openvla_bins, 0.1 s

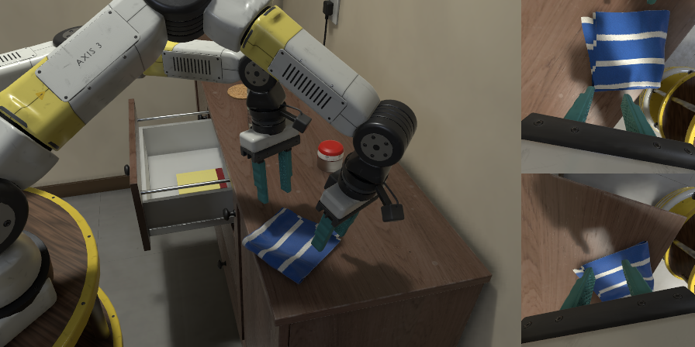R 127 114 839, -19 65 73, -75 38 -54, 48. L 28 35 941, 8 86 51, -81 36 -47, 48. Camera 884, 0 -80 -60

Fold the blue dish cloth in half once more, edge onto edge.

122 131 126 126 127 123 118 124 134 122 128 124 126 118
